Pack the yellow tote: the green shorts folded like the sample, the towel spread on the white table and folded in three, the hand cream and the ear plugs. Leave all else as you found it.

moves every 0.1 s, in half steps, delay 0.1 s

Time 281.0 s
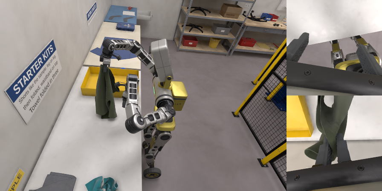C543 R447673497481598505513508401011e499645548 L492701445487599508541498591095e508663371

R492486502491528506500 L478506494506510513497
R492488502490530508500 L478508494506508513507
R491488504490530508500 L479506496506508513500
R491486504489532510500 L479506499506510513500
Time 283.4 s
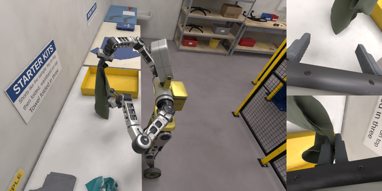C543 R437667500452588500416454472005e505641554 L465710449453574549573500569090e518684356

R497498498488520504500 L485506509507506507500
R497498498488518504500 L484506507509506505500
R498498499488518504500 L487506506507506504500
R497500501488516504500 L489504507506506506500
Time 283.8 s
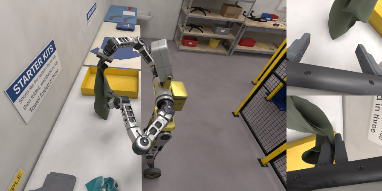C543 R436667499449586500414450488005e506641555 L462711450453569555575500566090e518686356

R497500501491514504500 L489504507504504505500
R498500499495510501500 L492502505503502502500
hold
hold
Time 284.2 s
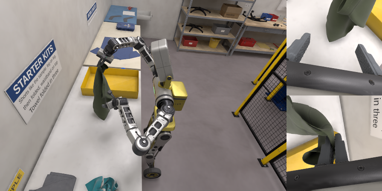C543 R435667499448585500415448499005e506641555 L460712451452566558577500564090e518688356

hold
hold
R500498500
hold
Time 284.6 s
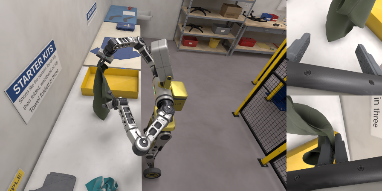C543 R435667499448585500415448499005e506641555 L460712451452566558577500564090e518688356

hold
hold
hold
hold
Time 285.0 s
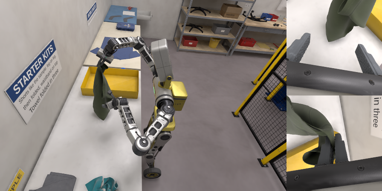C543 R435667499448585500415448499005e506641555 L460712451452566558577500564090e518688356

hold
hold
hold
hold
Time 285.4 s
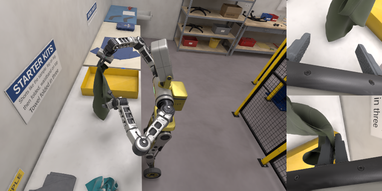C543 R435667499448585500415448499005e506641555 L460712451452566558577500564090e518688356

hold
hold
hold
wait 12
L499500497505498496500
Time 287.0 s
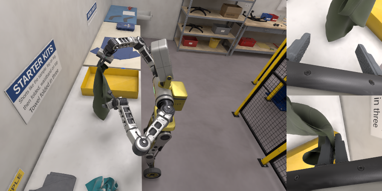C543 R435667499448585500415448499005e506641555 L460712451452566558577500564090e518688356

L499500497509494489503
L499500497511492486500
L499500497510492483495
L498500496510490483500
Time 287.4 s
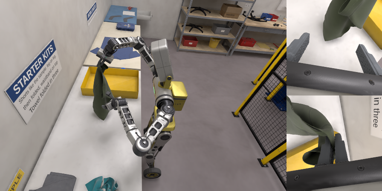C543 R435667499448585499415448499005e506641555 L460712451456566560573488567088e518688355

L498500496512490484500
L498500496513490482500
L498500496514488481500
L497500498514488481500
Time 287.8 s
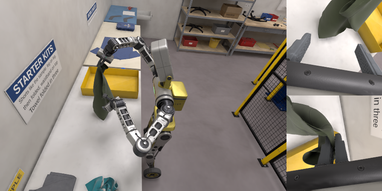C543 R435667499448585500415448499005e506641555 L459712450460566563565472571088e519689355

L497500498514488481497
L496498500514488481500
L496498500515488479497
L496500500516488477500e502500497
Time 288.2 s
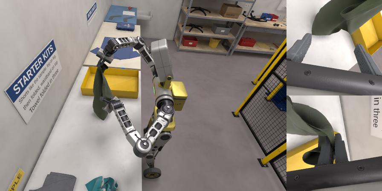C543 R435667499448585500415448499005e506641555 L458712450464564567553455572083e519690355

L496500500516488477500
L496498500516486477500
L495498501518486478497
L495498501519486477507
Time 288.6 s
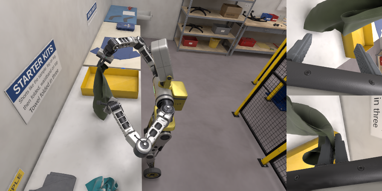C543 R435667499448585500415448499005e506640555 L457712450467561572537438569080e519691355

L495500501517486475500
L495500501514488473500
L495498504513488471500
L493498503512488470500
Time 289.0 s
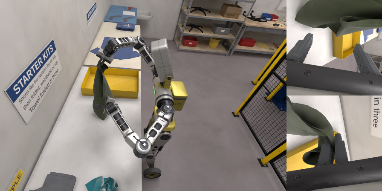C543 R435667499448585500415448499005e506640555 L456712450472558576517425564080e519692355

L493500503510490469496
L492500505509490466500
L491500506509490466500
L489500507510490469500e484496511
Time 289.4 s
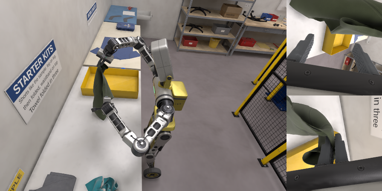C543 R435667499448585500415448499005e506640555 L454711451480558579492419558076e515693358

Re505498499 L489500507510490469497
L489498507511490467507
L489498507511490467500
L487500506508490467500
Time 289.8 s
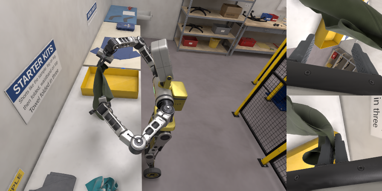C543 R435667499448585499415448499005e506640555 L451711453488556582468419550073e512692360

L489498507508490467497
L489498507510490469500
L489498507510490469500
L490498505507490469500
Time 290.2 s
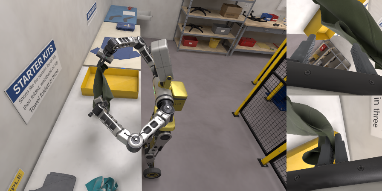C543 R435667499448585500415448499005e506640555 L449711454495552586446426541070e508693364

L491500506505492468500
L491500506503494469500
L490502508501494468496
L492500509498492468500
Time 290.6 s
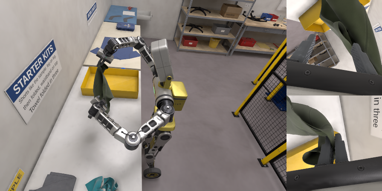C543 R435667499448585500415448499005e506640555 L447711456503549587428440536066e504693367

L494502510498494468500
L494502510499494471500
L494502510501494472500
L494500510501494472500
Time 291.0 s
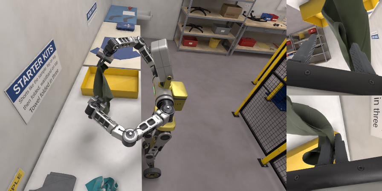C543 R435667499448585500415448499005e506640555 L445711458510548587415458533066e501693372

L495502511500494474497
L495502511500496474507e486494519
L495502511500496474500e490492517
L495502511500496477500
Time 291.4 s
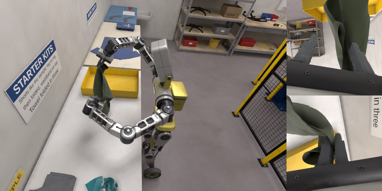C543 R435667499448585500415448499005e506640555 L444712460516546588407476529063e498692376

L495500511499494478500
L496502510499494478500
L496500510499496478497
L496502510500496481500
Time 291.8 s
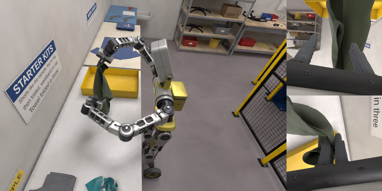C543 R435667499448585500415448499005e506640555 L443712462520543588404492526060e495692379

L496502507500496484500
L500502504500498488500
L499500502
hold
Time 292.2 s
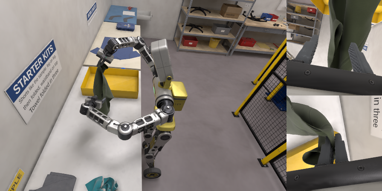C543 R435667499448585500415448499005e506640555 L443712463522541589403500524060e494693381

hold
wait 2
L503504507500500500503
L505508515500500500495
L505512522
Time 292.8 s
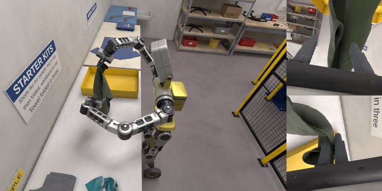C543 R435667499448585500415448499005e506640555 L443713465522541589403500524056e494693381

L506514525500500500497
L507516527
L508516529500500500497
L510514530
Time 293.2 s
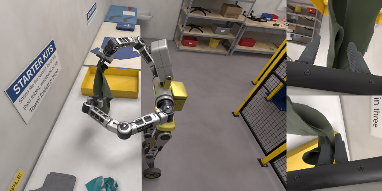C543 R435667499448585500415448499005e506640555 L444716471522541588403500524050e493695383

L507514530
L507516527
L508514526
L505512522
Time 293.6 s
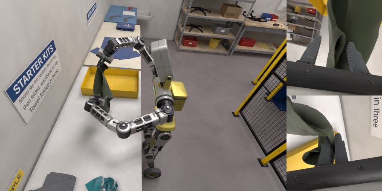C543 R435667499448585500415448499005e506640555 L446720477522541588403500524050e492697386

L506508518
L502504508
L501502503
hold
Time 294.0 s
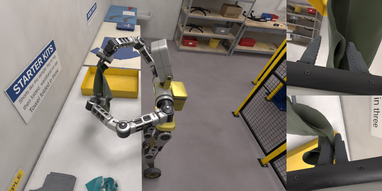C543 R435667499448585500415448499005e506640555 L446721479522541588403500524050e492697387

L500500500500500500475
L500498500
hold
hold
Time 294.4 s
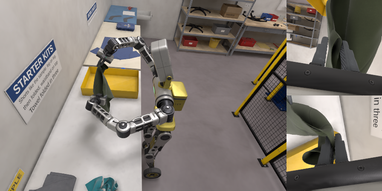C543 R435667499448585500415448499005e506640555 L446721479522541588403500524025e492697387

L500500500502500501490
L500500500502500501490
L500500500500500500493
L500500500500500500493
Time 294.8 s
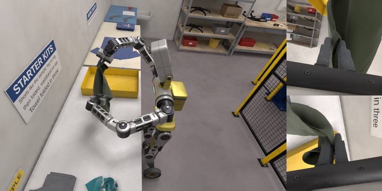C543 R435667499448585500415448499005e506640555 L446721479522541589403500524006e492698387

L500500500500500500495
hold
hold
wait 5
R499500497 L499498486496500502500
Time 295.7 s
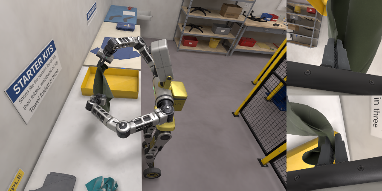C543 R435667499448585500415448499005e506640555 L446721479522541589403500524003e492698387

R498502492 L499496471492498505500
R496504488499500502500 L498492461490494505500
R494506487 L498492461490494505500
R495506490 L496492460489494507500e516474470
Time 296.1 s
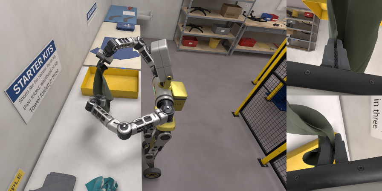C543 R434668497447585499415447499005e505641553 L446719472518547587402498521003e494694381

R493506489 L496492457489494507500e516472470
R494506487501500503500 L495490455489494507500
R494506487 L496490453488494509500
R492504486 L493486454488494509500
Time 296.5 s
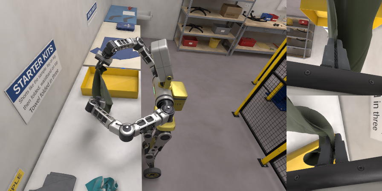C543 R433670494447584499416446498005e504641551 L445717462511555583402493517003e498689375

R492506486 L492486453486494508500
R492508486499500502500 L490484452485492509500
R491508485 L487482452485492509500
R491508485 L484482453485492509500
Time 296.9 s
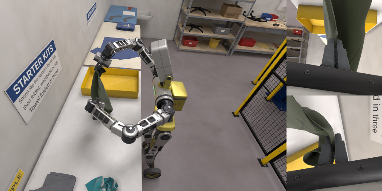C543 R431672491446584499416446499005e502641549 L443714452503564577401489513003e502684371

R491506485499500502500 L480482452484492511500
R491508485 L477480453483490513500
R491508485501500503500 L477478453480488514500
R489508484 L478476451480488514500e514464492
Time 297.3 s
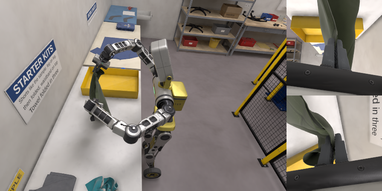C543 R429674488445584499416445499005e501642546 L439710442491573567402482507003e505679368

R489508484 L475474452480488514500
R489508484499500502500 L475472452478488512500
R488506485 L477472453478488512500
R488508485501500503500 L478470456480490514500
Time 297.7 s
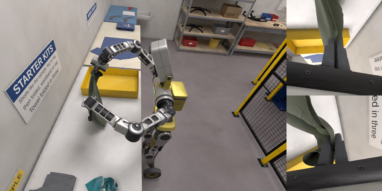C543 R426675485445583499417445499005e499643542 L434704432479582554404473503003e507672367

R489508484 L478470456480490514500
R489508484 L478472459480488514500
R489506484499500502500 L481472462480488514500
R488506485 L481470465480490514500
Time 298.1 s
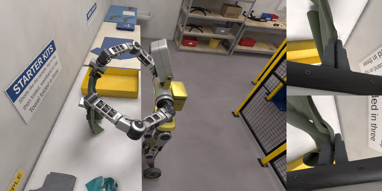C543 R424677481444583499417444499005e497644539 L429698423467586539406465500003e509667368

R489508487 L483470466480490514500
R489508487 L482472468481490512500
R491506488 L482474472481490512500
R491506488 L482474475483490513500
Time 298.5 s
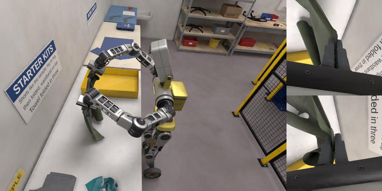C543 R421679478444583499417444499005e496645535 L425692416457587524410456499003e510663369

R491506488 L483474478484490511500
R493506489 L483474478484492511500
R493506489 L484476481485492509500
R493506489 L485476482487492511500
